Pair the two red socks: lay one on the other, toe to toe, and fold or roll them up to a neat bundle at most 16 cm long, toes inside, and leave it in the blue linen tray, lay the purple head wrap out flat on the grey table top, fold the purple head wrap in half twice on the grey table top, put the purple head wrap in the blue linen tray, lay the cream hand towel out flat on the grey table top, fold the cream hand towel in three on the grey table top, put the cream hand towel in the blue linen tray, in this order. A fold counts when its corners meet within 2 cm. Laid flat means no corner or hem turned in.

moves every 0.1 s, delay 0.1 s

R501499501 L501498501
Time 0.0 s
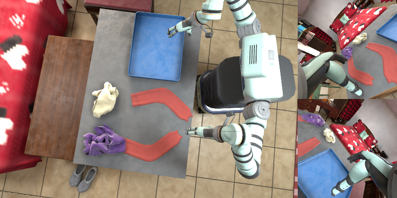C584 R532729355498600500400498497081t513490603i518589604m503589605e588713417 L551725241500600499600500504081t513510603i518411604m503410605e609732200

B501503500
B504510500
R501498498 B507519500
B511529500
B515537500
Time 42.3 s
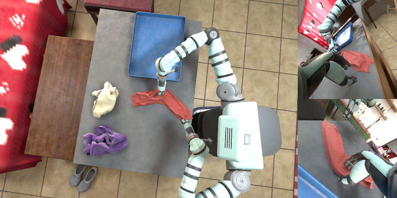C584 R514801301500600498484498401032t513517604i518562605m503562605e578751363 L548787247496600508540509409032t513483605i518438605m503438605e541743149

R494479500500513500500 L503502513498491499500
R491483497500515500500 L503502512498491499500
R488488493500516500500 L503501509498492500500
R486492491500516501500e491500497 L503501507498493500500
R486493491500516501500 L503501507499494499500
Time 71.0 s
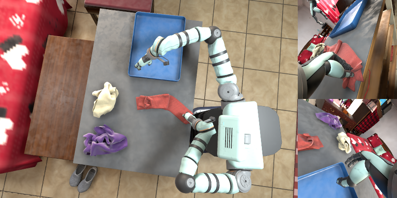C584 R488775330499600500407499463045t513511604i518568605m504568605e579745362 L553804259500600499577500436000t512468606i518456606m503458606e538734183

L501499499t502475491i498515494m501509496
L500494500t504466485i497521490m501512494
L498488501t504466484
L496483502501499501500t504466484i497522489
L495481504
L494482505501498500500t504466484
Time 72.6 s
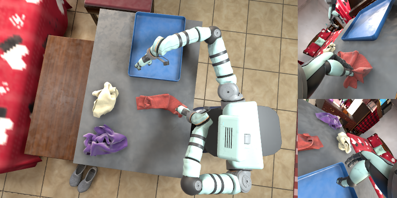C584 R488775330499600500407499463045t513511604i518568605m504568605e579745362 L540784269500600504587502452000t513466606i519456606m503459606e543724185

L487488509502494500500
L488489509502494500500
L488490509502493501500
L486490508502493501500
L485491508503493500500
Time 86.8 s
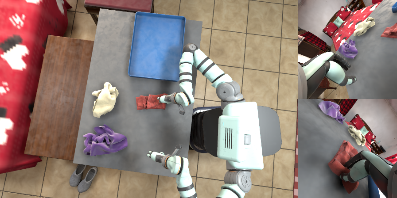C584 R516805284491600502401491514012t512524605i518548607m503549606e557776352 L504767210500600500599500487028t513481604i518441605m504441605e556724137

Rt501509499i500490497m500494499
Rt501504499m500494499
Rt501504499i499498499m500498500
Rt502510498i499495499m500498499
Rt502514496i499493498m501497498
Rt502516496i499491497m501496498
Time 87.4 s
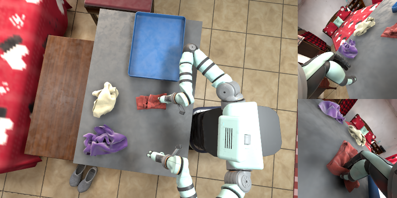C584 R516805284491600502401491514005t511527605i518544606m503545606e557776352 L504767210500600500599500487028t513481604i518441605m504441605e556724137

hold
Rm500495498
Rt502516495i499491497m500494498
R500499500499500498500t503524491i498486494m500492496
R499496500499500496500t505531486i497481491m501489495
R498493499499500494500t505532485i497481490
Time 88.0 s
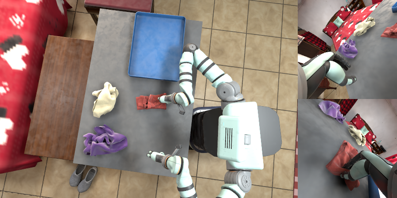C584 R516805284492600501401492514004t511527605i519542605m504545606e557776352 L504767210500600500599500487028t513481604i518441605m504441605e556724137

R497488499499500492500
R495486499499500491500
R494486499498499491500
R494487499498498490500
R494487499499499490500
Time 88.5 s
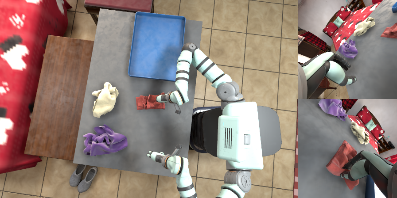C584 R514800284508600499401508514003t511528605i518541605m507544606e554770351 L504767210500600500599500487028t513481604i518441605m504441605e556724137

R492488499499499491500
R491489499499498492500
R491489499499498492500
R491489500499499492500
R491490499499499493500
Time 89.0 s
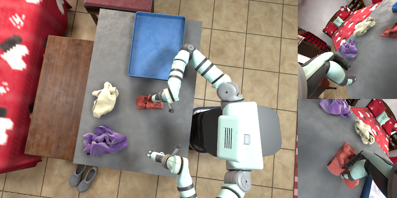C584 R510795284526597497404526510002t511528605i518541605m507544606e550766347 L504767210500600500599500487028t513481604i518441605m504441605e556724137

R490491499500498493500
R489492499500498492500
R489493499499498492500
R489495499499497492500
R488497499500497491500
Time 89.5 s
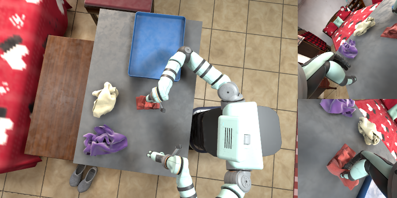C584 R505791283541591497409541507002t512527605i518541605m506544606e546762342 L504767210500600500599500487028t513481604i518441605m504441605e557724137

R487499498500498491500
R487499498500498492500
R488500499500497492500
R488500499500497491500
R488500499500497491500
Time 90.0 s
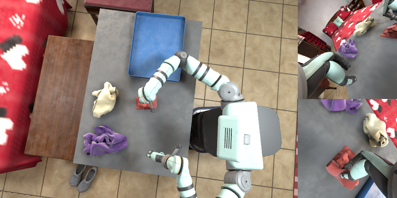C584 R498790283556583500417556502002t512527605i518540605m506544605e540761335 L504767210500600500599500487028t513481604i518441605m504441605e557724137

R488501498500497492500e490494481
R488501498500497492500
R488501499500497491500
R489504499500498491500e489494474
R490505499501498492500
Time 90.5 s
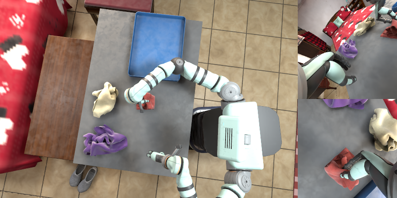C584 R491791282570571503429571498002t512527606i518540605m506543605e534757324 L504767210500600500599500487028t513481604i518441605m504441605e557724137

R490506499501498492500
R491509499501498493500
R492509499501498494500
R494508500501498494500
R497505500500499496500
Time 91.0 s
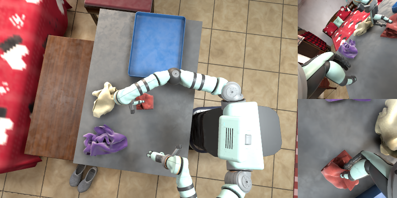C584 R485796282581559507441581496002t512527606i518540605m506543605e530756309 L504767210500600500599500487028t513481604i518441605m504441605e557723137

R499503499500499498500
hold
R502500500501500499500
hold
R503498500
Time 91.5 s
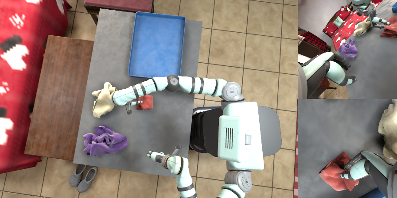C584 R484798282584554508446584496002t512527606i518540605m506543605e528757301 L504767210500600500599500487028t513481604i518441605m504441605e557723137

hold
hold
hold
hold
R505499501
hold
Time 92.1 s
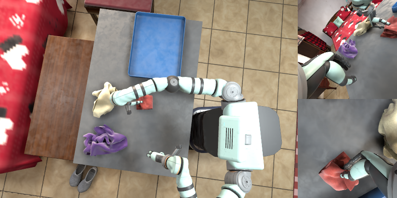C584 R484798282584554508446584496002t512527606i518540605m506543605e528757301 L504767210500600500599500487028t513481604i518441605m504441605e557723137

R504498501
hold
hold
R501499500499500502500
R499500500499499503500
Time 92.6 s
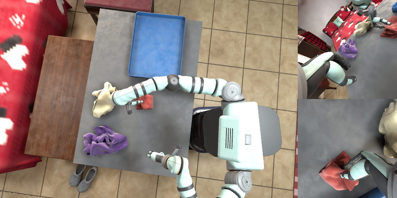C584 R484798282584554508446584496002t512527606i518540605m506543605e529757303 L504767210500600500599500487028t513481604i518441605m504441605e557723137

R497501500499499505500
R495501499500500506500
R495502499500500507500
R497504499499500508500
R498505501499500507500
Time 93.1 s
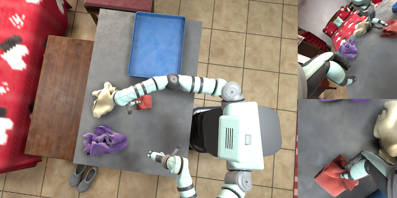C584 R480800282577563508437578495002t512527605i518540605m506543605e529759304 L504767210500600500599500487028t513481604i518441605m504441605e557723137

R498504501499500506500
R499503500499500505500
R500501500
R502500500500500501500
hold
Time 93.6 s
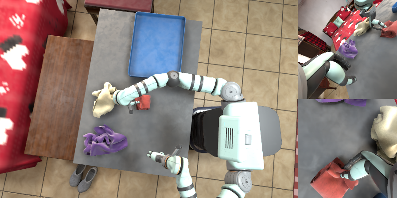C584 R478803282572569507431572494002t512527605i518540605m506544606e529762309 L504767210500600500599500487028t513481604i518441605m504441605e557723137

hold
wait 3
R501498500
hold
hold
hold
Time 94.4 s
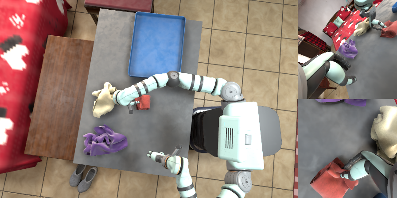C584 R478803282571570507431572494002t512527605i518540605m506544606e529762308 L504767210500600500599500487028t513481604i518441605m504441605e557723137

R502499500
Rt504530487i498484492m498491495
Rt503517493i499496497m497499497
Rt501501498i500511500m498509499
R502498500t501493499i500516501m499512500
Rt502491500i500516500m499513500
Rt501491500
Rt501496500i500504499m499503500
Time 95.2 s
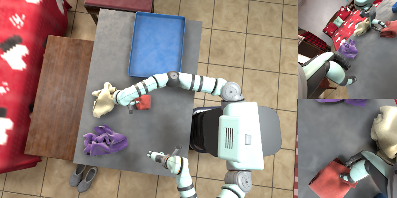C584 R478803282572570507431572494019t512524604i518555606m504555605e529762308 L504767210500600500599500487028t513481604i518441605m504441605e557723137

Rt500499500i501500500
Rt500501500i500499500
Ri500501500
R501498500500500502500t500506500i500498500m500499500
R498496500500500505500t501509498i500496499m500498499
R495493500499501507500t501511498i500494499m500497499
